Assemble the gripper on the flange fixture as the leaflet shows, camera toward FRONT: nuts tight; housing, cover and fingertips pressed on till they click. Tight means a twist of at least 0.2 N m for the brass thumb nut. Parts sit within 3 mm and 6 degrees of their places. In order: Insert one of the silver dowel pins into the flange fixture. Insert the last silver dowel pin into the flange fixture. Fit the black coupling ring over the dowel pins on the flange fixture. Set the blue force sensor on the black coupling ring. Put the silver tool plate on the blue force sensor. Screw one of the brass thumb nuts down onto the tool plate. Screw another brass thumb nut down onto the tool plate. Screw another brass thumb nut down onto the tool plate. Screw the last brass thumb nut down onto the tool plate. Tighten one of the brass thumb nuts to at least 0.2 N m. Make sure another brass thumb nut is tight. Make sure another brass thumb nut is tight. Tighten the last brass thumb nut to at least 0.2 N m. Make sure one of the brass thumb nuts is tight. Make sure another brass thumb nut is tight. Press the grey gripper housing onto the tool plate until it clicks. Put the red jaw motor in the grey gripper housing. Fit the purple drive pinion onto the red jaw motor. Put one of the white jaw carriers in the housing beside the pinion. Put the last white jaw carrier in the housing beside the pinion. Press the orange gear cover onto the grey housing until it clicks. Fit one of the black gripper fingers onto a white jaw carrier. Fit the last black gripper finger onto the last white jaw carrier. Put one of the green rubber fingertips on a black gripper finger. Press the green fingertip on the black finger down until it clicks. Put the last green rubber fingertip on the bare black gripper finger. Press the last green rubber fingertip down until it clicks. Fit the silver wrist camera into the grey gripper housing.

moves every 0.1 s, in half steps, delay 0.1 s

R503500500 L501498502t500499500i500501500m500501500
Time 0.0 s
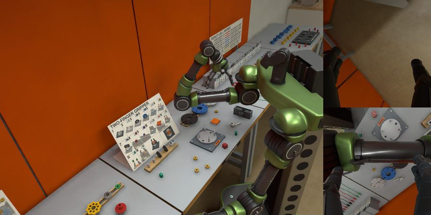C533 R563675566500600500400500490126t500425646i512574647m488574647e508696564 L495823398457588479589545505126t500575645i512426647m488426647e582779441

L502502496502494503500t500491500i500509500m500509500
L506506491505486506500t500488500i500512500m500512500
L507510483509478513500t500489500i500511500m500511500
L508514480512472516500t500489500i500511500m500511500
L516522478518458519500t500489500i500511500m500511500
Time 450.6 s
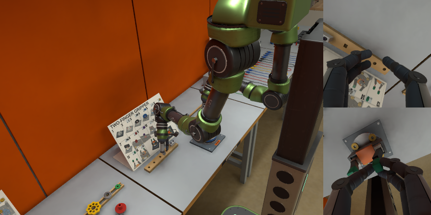C533 R547715554507600499585495552005t500488645i512513646m488507646e618663502 L478735500500600500486500401020t500519645i512482646m488482647e527658447

R502506499
hold
hold
R502500499
R502496499
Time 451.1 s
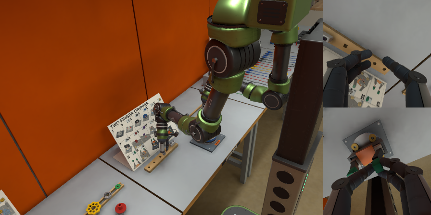C533 R547715554507600499585495552005t500488645i512513646m488507646e618663502 L478735500500600500486500401020t500519645i512482646m488482647e527658447

R500494497500500497500
R500496497503500495500
hold
hold
R502500496
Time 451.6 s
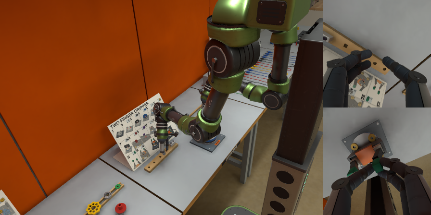C533 R546715554509600500585492552005t500488645i512513646m488507646e618663503 L478735500500600500486500401020t500519645i512482646m488482647e527658447

R502504496
R503508498
R502510499
R502510499
R502510499
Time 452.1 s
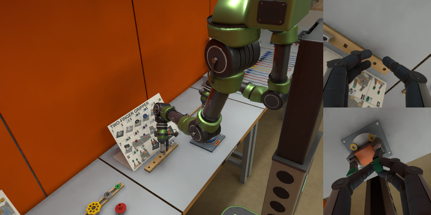C533 R547716554509600500585492552005t500488645i512513646m488507646e618663502 L478735500500600500486500401020t500519645i512482646m488482647e527658447

hold
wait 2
R502498499
Rt500506498i500492497
hold
R502500499
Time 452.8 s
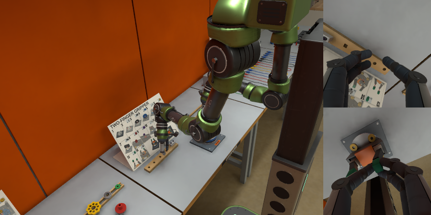C533 R546717554509600500585492552005t500488645i512513646m488507646e618663502 L478735500500600500486500401020t500519645i512482646m488482647e527658447

Rt500505498i500493497
R502502499t500502499i500497499
Rt500499500i500501500m500501500
R502504499t500498500i500502500m500502500
Rt500497500i500503500m500504500
R502502499t500496500i500504500m500505500
Rt500495500i500505500m500509500
Ri500502500m500508501
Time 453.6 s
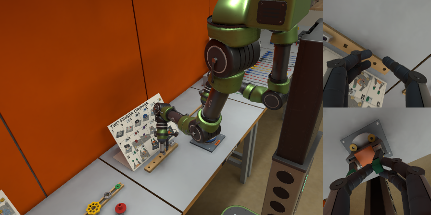C533 R546717554509600500585492552013t500484645i512517646m488511646e618663502 L478735500500600500486500401020t500519645i512482646m488482647e527658447

hold
hold
hold
R502486499
R502472499
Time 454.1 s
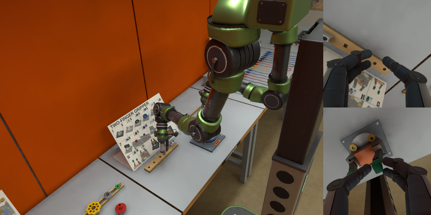C533 R547717554509600500585492552020t500481645i512518646m488517647e618663502 L478735500500600500486500401020t500519645i512482646m488482647e527658447

R506462501
R511460504
R519472511
R525488516
R521504514
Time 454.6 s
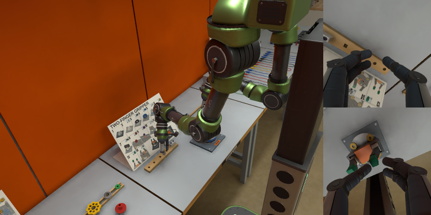C533 R549711556509600500585492552020t500481645i512518646m488517647e618663502 L478735500500600500486500401020t500519645i512482646m488482647e527658447

R515512509
R507514502
R503516500
hold
hold
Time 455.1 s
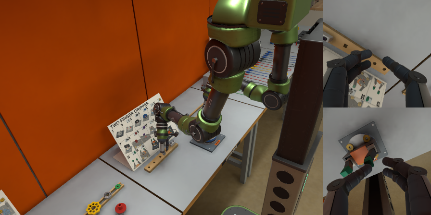C533 R550713557509600500585493552019t500482645i512518646m488518647e618662502 L478735500500600500486500401020t500519645i512482646m488482647e527658447

R503508500
Rt500498501
hold
Rt500498502
R502502499 L501498502500506500500t500506500i500494500m500494500
R502492499t500498502 L503500510500518500500
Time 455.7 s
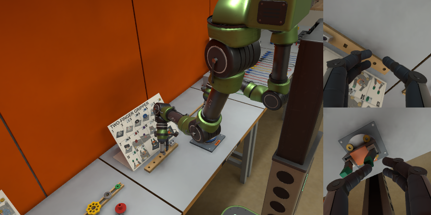C533 R550713557508600500585493552019t500482645i512518646m488518647e618663502 L478735500500600500485500401021t500519646i512481646m488481647e527658447

R508484504 L507502522500538500500m500495500
R523484513501500502500t500498501 L511504540500566500500
R547494527501500504500t500500499 L518506555500590500500t500501500
R576524545499500508500t500501499 L521508565501610502500
R597550558499500511500 L523510571501620502500
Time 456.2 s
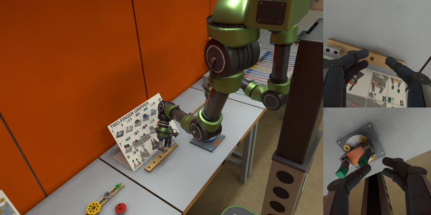C533 R556712561507600500585494552021t500480646i512518646m488518647e618662500 L480736508501600500444501417031t500525646i512476646m488476647e529658449

R601570560499500511500 L523512574501624502500
R588574553500500510500 L521514575501626502500
R563566537 L521518575501626502500
R539550523502500503500 L521520575501626502500
R519530511 L521522575501626502500
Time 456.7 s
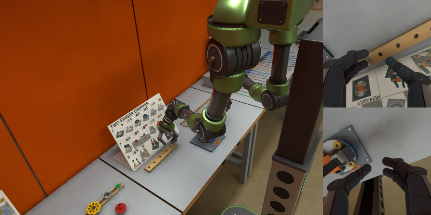C533 R571725571500600499586500552020t500481646i512518646m488518647e615662499 L484739523501600499401501488032t500525646i512476646m488476647e533658449

L519524569501620502500
L518526562503606500500
L514526550503586500500
L510528535503562500500
L506524523504540499500
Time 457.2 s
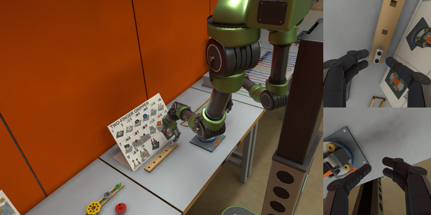C533 R572727571500600500586500552020t500481646i512518646m488518647e615662499 L487744536500600499416500555032t500525646i512476646m488476647e532657451

hold
hold
hold
hold
hold
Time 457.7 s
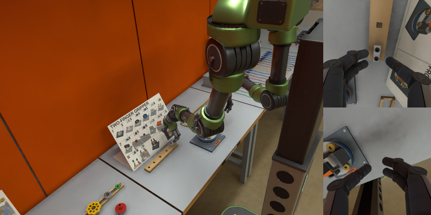C533 R572727571500600500586500552020t500481646i512518646m488518647e615662499 L488746537500600500422500562032t500525646i512476646m488476647e531657452

hold
L500516497
L500532497
L500542497502502499500
L502540499
L502528499
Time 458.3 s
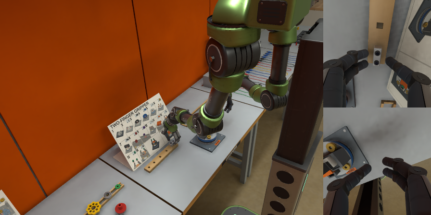C533 R572727571500600500586500552020t500481646i512518646m488518647e615662499 L488752537501600501422500563032t500525646i512476646m488476647e530656455

hold
hold
hold
hold
Lt500495500i500504500m500506500
hold
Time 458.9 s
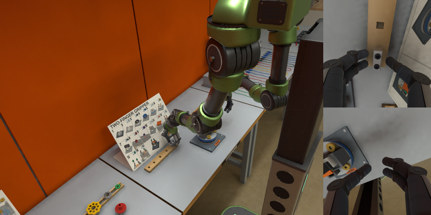C533 R572727571500600500586500552020t500481646i512518646m488518647e615662499 L488754537501600501422500563030t500524646i512476646m488477647e530655456

Lt500495500i500504500
Lt500495500i500504500m500506500
Lt500495500i500504500m500506500
Lt500495500i500504500m500506500
Lt500495500i500504500m500506500
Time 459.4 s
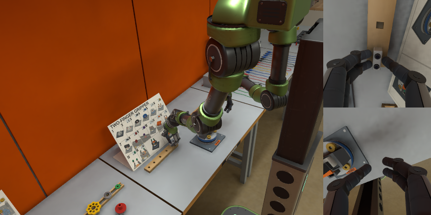C533 R572727571500600500586500552020t500481646i512518646m488518647e615662499 L488754537501600501422500563015t500516646i512483646m488485647e530655456

Lt500499500i500504501m500501500
Li500504500
Lt500496498i500501499m500504498
Lt500492497i500503498m500507497
Lt500491497m500508497
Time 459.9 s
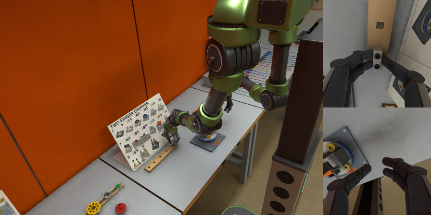C533 R572727571500600500586500552020t500481646i512518646m488518647e615662499 L488754537501600501422500563013t500515645i512484647m488486647e530655456

Li500504499m500507498
Lt500493498
hold
Li500505498
hold
hold
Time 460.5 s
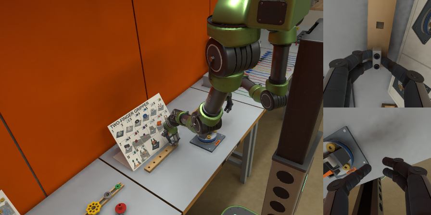C533 R572727571500600500586500552020t500481646i512518646m488518647e615662499 L488754537501600501422500563012t500514646i512484646m488486647e530655456

L500480497
L503456498
L521424494
L544398488
L579384481
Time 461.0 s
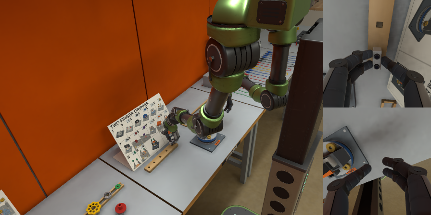C533 R572727572500600500586500552020t500481646i512518646m488518647e615662499 L489747537501600501422500563012t500514646i512485646m488486647e533658450

L609380477
L631386476
L644392478497498500500
L650398486
L653400497
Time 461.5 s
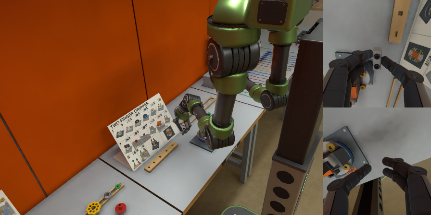C533 R572727571500600500586500552020t500481646i512518646m488518647e615662499 L511724533500600501422499563012t500514646i512485646m488486647e541662436

L654406511
L651412526
L634432544
L613460553
L581502554498500501500
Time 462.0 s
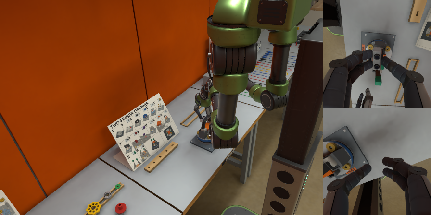C533 R572727571500600500586500552020t500481646i512518646m488518647e615662499 L540707538500600501422500562012t500514646i512485646m488486647e546661442

L552540543
L527564525500500500500
L510576510
R501498494 L503578500
L500578497
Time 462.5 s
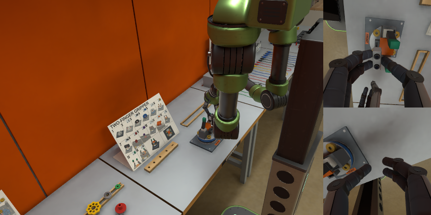C533 R572727572500600500586500552020t500481646i512518646m488518647e615662499 L548716545499600500422500562012t500514646i512485646m488486647e548659449

L500566497
L500552497
L500532497
L500516497
hold
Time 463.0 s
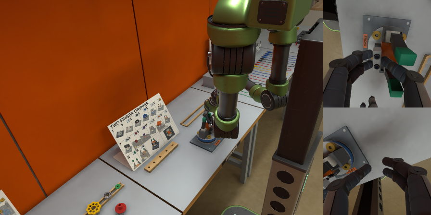C533 R572727571500600500586500552020t500481646i512518646m488518647e615662499 L548728545500600500422500562012t500514646i512485646m488486647e548659449

hold
hold
hold
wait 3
L499500496502506496500
L499502496505514493500
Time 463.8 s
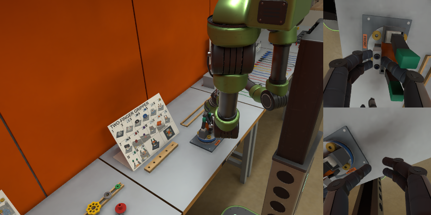C533 R572727571500600500586500552020t500481646i512518646m488518647e615662499 L549728545500600500422500563012t500514646i512485646m488486647e548659449

L499506496
L502508496
L500510497
L500510497
L502510499
